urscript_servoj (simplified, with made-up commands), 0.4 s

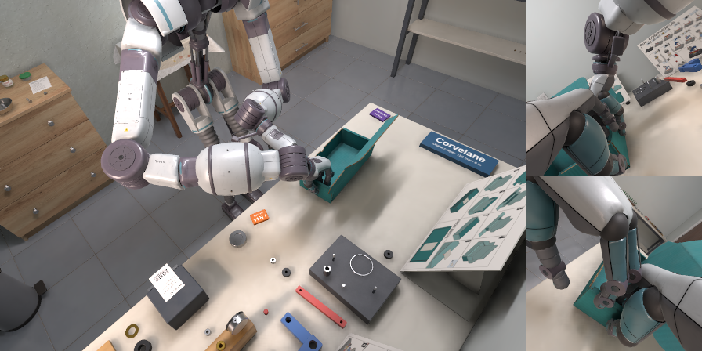R joints 75 49 -71 99 92 -56 -55, 668 -135 43, 14 0 -99, -1 100 0, 4, tips 21 45 152, 30 69 153, 6 71 153. L joints 32 3 -55 117 -40 -82 51, 580 -150 78, 48 1 -88, -88 -3 -48, 45, tips 22 -26 153, 30 -91 154, 5 -91 154. Torso joints 512. Base. Camera 1032 -675 907, -49 41 -77, 73 68 -10
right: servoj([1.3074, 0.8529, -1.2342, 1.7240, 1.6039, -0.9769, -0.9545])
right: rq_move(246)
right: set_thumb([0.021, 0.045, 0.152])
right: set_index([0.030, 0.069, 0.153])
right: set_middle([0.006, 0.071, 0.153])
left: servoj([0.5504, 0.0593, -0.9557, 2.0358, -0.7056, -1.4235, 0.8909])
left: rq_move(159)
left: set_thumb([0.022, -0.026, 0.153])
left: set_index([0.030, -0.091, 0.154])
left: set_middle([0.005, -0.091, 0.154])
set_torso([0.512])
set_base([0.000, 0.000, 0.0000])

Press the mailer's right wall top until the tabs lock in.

right: servoj([1.3005, 0.8466, -1.2365, 1.7096, 1.6056, -0.9729, -0.9686])
right: rq_move(254)
right: set_thumb([0.023, 0.057, 0.148])
right: set_index([0.029, 0.062, 0.151])
right: set_middle([0.006, 0.069, 0.152])
left: servoj([0.5409, 0.0652, -0.9528, 2.0146, -0.7146, -1.4026, 0.9122])
left: set_middle([0.005, -0.090, 0.154])
set_base([0.000, 0.000, 0.0002])
